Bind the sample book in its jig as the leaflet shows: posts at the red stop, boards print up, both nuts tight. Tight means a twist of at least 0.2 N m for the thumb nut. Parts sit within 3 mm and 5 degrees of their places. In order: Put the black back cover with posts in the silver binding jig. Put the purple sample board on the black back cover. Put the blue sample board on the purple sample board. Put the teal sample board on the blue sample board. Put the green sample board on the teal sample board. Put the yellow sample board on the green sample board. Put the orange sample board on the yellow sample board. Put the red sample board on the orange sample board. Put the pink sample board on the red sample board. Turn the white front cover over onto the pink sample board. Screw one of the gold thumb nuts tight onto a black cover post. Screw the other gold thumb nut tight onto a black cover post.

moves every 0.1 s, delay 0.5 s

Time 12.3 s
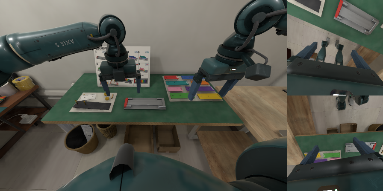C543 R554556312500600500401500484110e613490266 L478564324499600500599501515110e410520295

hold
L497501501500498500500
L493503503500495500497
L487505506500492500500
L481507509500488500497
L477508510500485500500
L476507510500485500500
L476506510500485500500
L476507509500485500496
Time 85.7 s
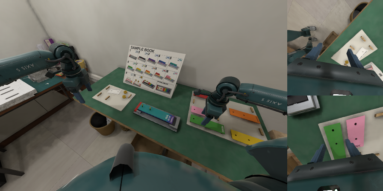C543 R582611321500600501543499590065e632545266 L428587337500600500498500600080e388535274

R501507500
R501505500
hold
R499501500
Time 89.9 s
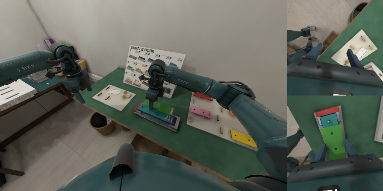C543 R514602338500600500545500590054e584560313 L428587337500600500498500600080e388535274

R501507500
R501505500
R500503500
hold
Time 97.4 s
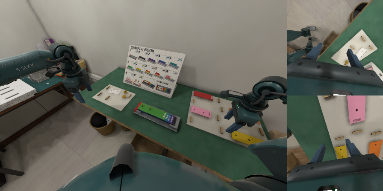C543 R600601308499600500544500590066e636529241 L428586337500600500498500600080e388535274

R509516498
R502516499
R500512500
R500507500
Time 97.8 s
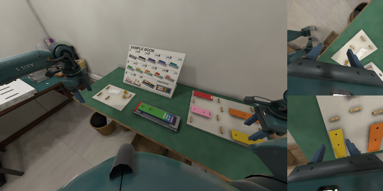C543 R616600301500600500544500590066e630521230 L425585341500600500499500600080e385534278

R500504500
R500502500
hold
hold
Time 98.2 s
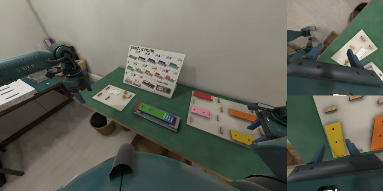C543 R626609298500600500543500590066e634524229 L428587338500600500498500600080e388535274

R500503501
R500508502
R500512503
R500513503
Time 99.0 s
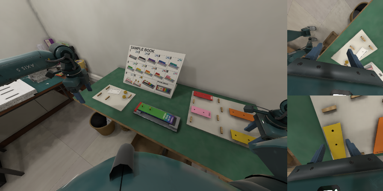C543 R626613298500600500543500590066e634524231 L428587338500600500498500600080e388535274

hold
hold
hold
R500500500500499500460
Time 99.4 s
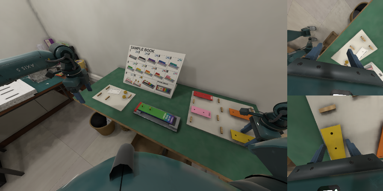C543 R625618299500600500543500590066e635526234 L428587337500600500498500600080e388535274

R500500500500499500460
R500500500500500500460
R500500500500500500460
R500500500500500500490
R500500500500500500490
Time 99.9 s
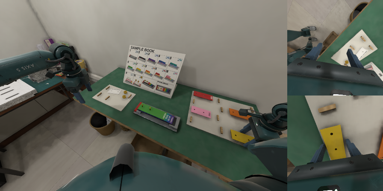C543 R625619299500600500543500590066e635526234 L428587337500600500498500600080e388535274

R500500500500500500490
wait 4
R501495500
R501489500
R499481500
R495476501
R481479507
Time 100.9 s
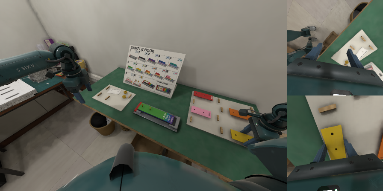C543 R625619299500600500542500591054e635526234 L428587337500600500498500600080e388535274

R467485513e503509510
R458492516
R455496517
R455498517500501501500
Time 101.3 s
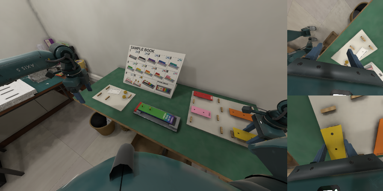C543 R625613299500600500542500591054e634525232 L428587337500600500498500600080e388535274

R456498517
R455499517
R455500516
R455499514
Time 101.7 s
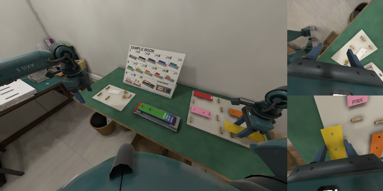C543 R610607304500600500542500591054e635527236 L428587337500600500498500600080e388535274

R455497514
R455497515
R455497516e480520546
R456497516
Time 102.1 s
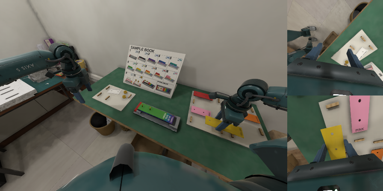C543 R590606312499600500543500590054e636535251 L428587337500600500498500600080e388535274

R457496516
R457496517
R456496518
R456497517
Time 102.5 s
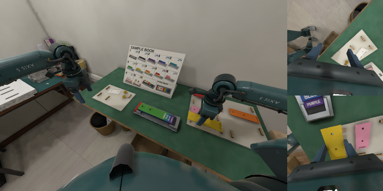C543 R570605318499600500543500590054e631546270 L428587338500600500498500600080e388535274

R455497517
R455496516501501500500
R455496515
R457497516
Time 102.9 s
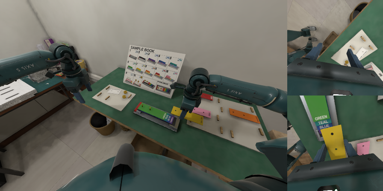C543 R553604324499600500543500590054e619553289 L428587337500600500498500600080e388535274

R460498516
R465497514
R471498510
R479503507
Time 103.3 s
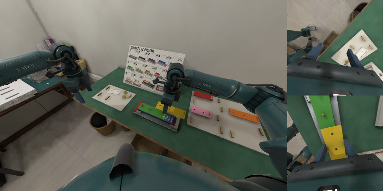C543 R531602332500600500544500590054e602557304 L428587337500600500498500600080e388535274

R485507506
R492510503
R497511500
R499509499
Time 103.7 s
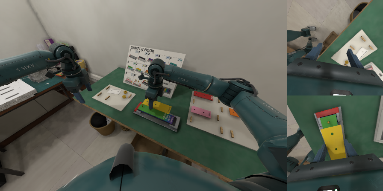C543 R514601338500600500544500590054e585558313 L428587337500600500498500600080e388535274

R500507499
R500505500
R500503500
R500501500
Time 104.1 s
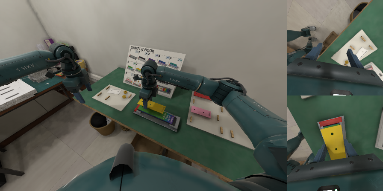C543 R508604340500600501544500590054e578559315 L428587337500600500498500600080e388535274

hold
hold
R501500500
R501501500
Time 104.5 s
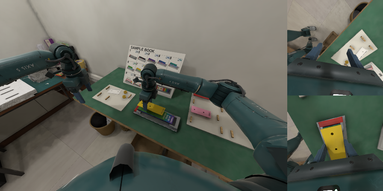C543 R508607340499600501544500590054e578560314 L428587337500600500498500600080e388535274

hold
R500501499
R500501499
R500501499
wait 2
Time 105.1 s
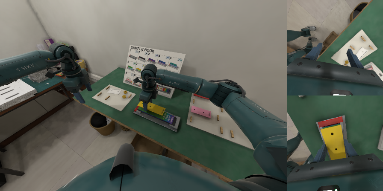C543 R508607340499600501544500590054e578561314 L428587337500600500498500600080e388535274

hold
R500501499
R500502499499501500500
R500503499
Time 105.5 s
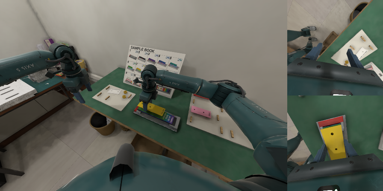C543 R508608339499600501544500590054e579561314 L428587337500600500498500600080e388535274

R500504500500500500500
R500504500
R500503500
R500502500
R500502500
hold
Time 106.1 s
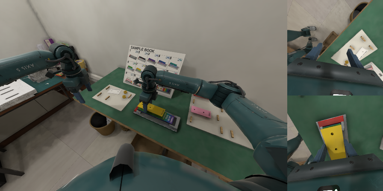C543 R508609339499600500545500589054e578561314 L428587337500600500498500600080e388535274

hold
hold
hold
R501500501
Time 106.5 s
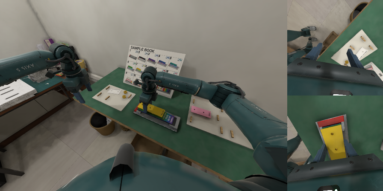C543 R508610339499600500544500590054e579562314 L428587337500600500498500600080e388535274

hold
R500501500
R500503500
R500505499
R500507499
R500508499
hold
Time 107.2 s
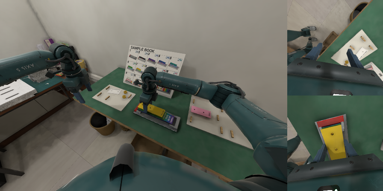C543 R509610339499600500544500590054e579562314 L428587337500600500498500600080e388535274

R500500500
hold
hold
R500500500500500500514
R500500500500500500512
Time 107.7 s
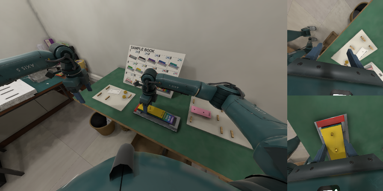C543 R509612339500600500544500590054e579563313 L428587337500600500498500600080e388535274

hold
hold
hold
hold
R500495500
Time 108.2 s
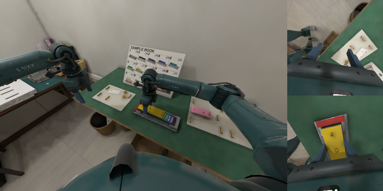C543 R508613339499600500544500590054e579563313 L428587337500600500498500600080e388535274

R501490500
R502482500
R505476499
R518479498
R533487498
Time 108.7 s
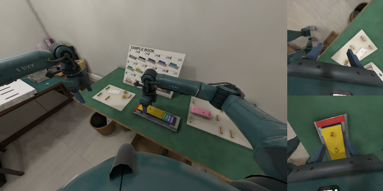C543 R508613339499600500544500590066e579563313 L428587337500600500498500600080e388535274

R543494497
R547498498
R549500497
R550499496
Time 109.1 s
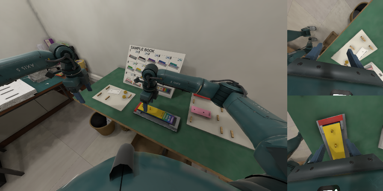C543 R510605339499600500544500590066e580560314 L428587337500600500498500600080e388535274

R551500496500499499500
R550502496
R550502498
R550501500
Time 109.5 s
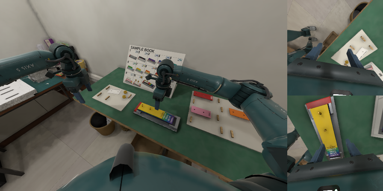C543 R527602338499600501544500590066e595557308 L428587337500600500498500600080e388535274

R549500499
R549499498
R549498497
R549498497500499500500
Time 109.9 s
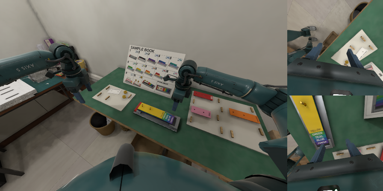C543 R549602337500600501544500590066e612555296 L428587337500600500498500600080e388535274

R548498498
R548498499
R548500499
R551502499
